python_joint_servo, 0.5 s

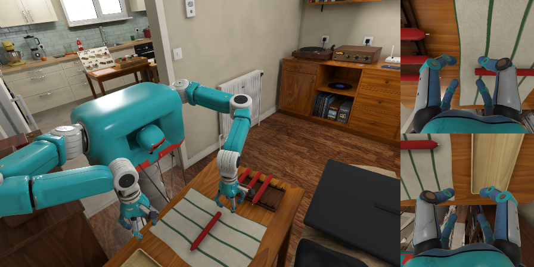R joints 91 72 -88 130 -86 75 27, 354 -238 169, 0 0 -100, -66 -75 0, 63, tips 0 -38 123, 38 0 123, 0 38 123, -38 0 123. L joints 83 30 -83 84 -95 77 32, 476 70 72, 0 1 -100, 77 -64 0, 55, tips 0 34 123, 34 0 123, 0 -34 123, -34 0 123. Torso joints 394. Base. Camera 837 -406 758, -61 60 -51, 74 67 -10
right.servo_j([1.595, 1.250, -1.537, 2.276, -1.493, 1.302, 0.475])
right.gripper.move(0.063)
right.move_thumb(0.000, -0.038, 0.123)
right.move_index(0.038, 0.000, 0.123)
right.move_middle(0.000, 0.038, 0.123)
right.move_ring(-0.038, 0.000, 0.123)
left.servo_j([1.445, 0.516, -1.456, 1.470, -1.651, 1.352, 0.556])
left.gripper.move(0.055)
left.move_thumb(0.000, 0.034, 0.123)
left.move_index(0.034, 0.000, 0.123)
left.move_middle(0.000, -0.034, 0.123)
left.move_ring(-0.034, 0.000, 0.123)
torso.move(0.394)
base.move(0.000, 0.000, 0.000)

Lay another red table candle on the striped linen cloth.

right.servo_j([1.600, 1.252, -1.534, 2.277, -1.489, 1.305, 0.475])
right.move_thumb(0.000, -0.039, 0.123)
right.move_index(0.038, 0.000, 0.124)
right.move_middle(0.000, 0.038, 0.124)
right.move_ring(-0.038, 0.000, 0.124)
left.servo_j([1.404, 0.783, -1.469, 1.529, -1.605, 1.312, 0.364])
torso.move(0.393)
